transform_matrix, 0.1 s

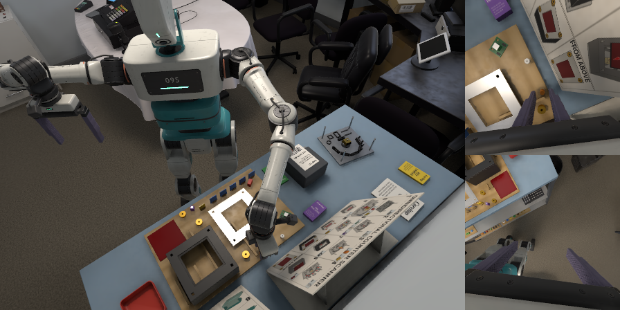R 330 -305 306, 0 0 -100, -1 -100 0, 128. L 621 277 41, 0 0 -100, 95 31 0, 34. Base. Camera 929 248 930, -62 -6 -78, 0 100 -7
right matrix: 1.000 -0.009 0.002 0.330 -0.009 -1.000 -0.004 -0.305 0.002 0.004 -1.000 0.306; gripper: 0.128
left matrix: -0.310 0.951 -0.002 0.621 0.951 0.310 -0.004 0.277 -0.004 -0.003 -1.000 0.041; gripper: 0.034
base: 0.000 0.000 0.000

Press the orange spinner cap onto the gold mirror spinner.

right matrix: 1.000 -0.009 0.002 0.330 -0.009 -1.000 -0.004 -0.304 0.002 0.004 -1.000 0.306
left matrix: -0.307 0.952 0.001 0.621 0.952 0.307 -0.002 0.277 -0.002 0.000 -1.000 0.029; gripper: 0.024
